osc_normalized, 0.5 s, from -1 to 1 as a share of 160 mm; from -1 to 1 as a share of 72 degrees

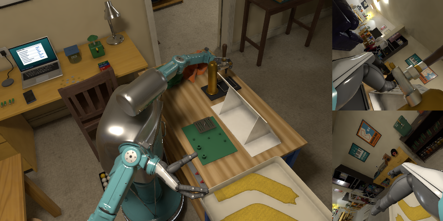R 407 -358 481, 93 37 1, 35 -89 -29, 96, tips 15 -12 123, 21 106 124, 4 106 125. L 483 564 165, 19 -97 16, -98 -20 0, 17, tips 15 -24 124, 15 -69 125, 6 -43 73. Base. Camera 461 -762 1223, -20 65 -73, 98 18 -11

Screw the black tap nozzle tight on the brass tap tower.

[0.000, 0.000, 0.000, 0.000, 0.000, 0.000, -1.00, 0.000, 0.000, 0.000, 0.000, 0.000, 0.000, 0.000, 0.000, 0.000, 0.002, 0.003, 0.000, 0.000, 0.000, 0.000, 0.87, 0.001, -0.061, 0.000, 0.008, 0.057, 0.001, 0.000, 0.000, 0.000, 0.000, 0.000, 0.000]
